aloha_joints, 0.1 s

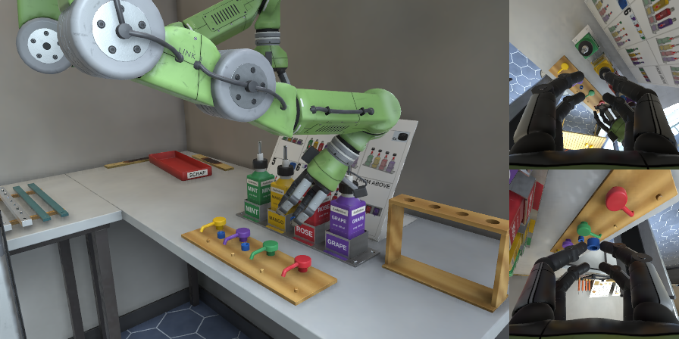R joints -1 1 54 28 150 144 -101, 427 -87 917, -46 42 -78, -67 -74 0, 17, tips 18 -17 146, 18 16 146, -18 15 146, -18 -15 145. L joints -10 -6 85 36 116 153 -87, 523 119 1100, 0 0 -100, 84 -54 0, 29, tips 19 22 146, 18 -23 147, -18 -22 147, -18 22 146. Torso joints 834. Base. Camera -41 -700 1220, 52 82 -27, 84 -54 -3
[-0.175, -0.097, 1.478, 0.623, 2.019, 2.674, -1.520, 0.23, 0.019, 0.022, 0.146, 0.018, -0.023, 0.147, -0.018, -0.022, 0.147, -0.018, 0.022, 0.146, -0.012, 0.016, 0.949, 0.493, 2.612, 2.521, -1.760, 0.14, 0.018, -0.017, 0.146, 0.018, 0.016, 0.146, -0.018, 0.015, 0.146, -0.018, -0.015, 0.145, 0.834, 0.000, 0.000, 0.000]

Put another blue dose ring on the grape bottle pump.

[-0.175, -0.097, 1.479, 0.623, 2.019, 2.674, -1.519, 0.23, 0.019, 0.022, 0.146, 0.018, -0.022, 0.147, -0.018, -0.022, 0.147, -0.018, 0.022, 0.146, 0.009, 0.117, 1.019, 0.392, 2.533, 2.653, -1.804, 0.12, 0.018, -0.016, 0.146, 0.018, 0.015, 0.146, -0.018, 0.014, 0.145, -0.018, -0.015, 0.145, 0.834, 0.000, 0.000, 0.000]
